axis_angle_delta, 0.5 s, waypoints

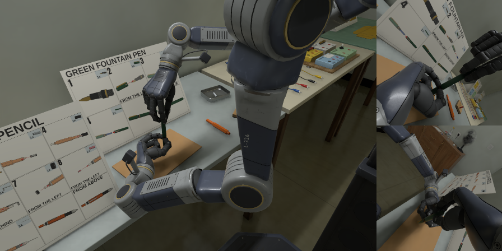R 412 161 175, -8 9 -99, -33 94 11, 4, tips 15 38 125, 24 55 126, 6 58 126, -10 40 63, -21 40 57. L 408 158 98, 3 -100 6, -99 -3 11, 0, tips 18 -35 106, 19 -55 108, 6 -45 63, -10 -43 57, -20 -38 54. Base. Camera -101 520 611, 60 -53 -60, -66 -75 0

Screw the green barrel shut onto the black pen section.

right position: -0.2 0.1 0.1; rotation: -0.08 0.10 -0.99 56.5; gripper: 0.0; thumb: 0.2 1.3 -0.4; index: -0.1 -0.6 -0.2; middle: 0.0 -0.7 -0.3; ring: 0.0 0.0 -0.5; little: 0.0 0.1 -0.3
left position: 0.0 0.0 0.0; gripper: 0.0; thumb: 0.2 -1.9 -1.1; index: 0.3 1.7 -1.3; middle: 0.0 0.0 0.1; ring: 0.0 0.1 0.0; little: 0.1 0.0 0.0
base: 0.0 0.0 0.0
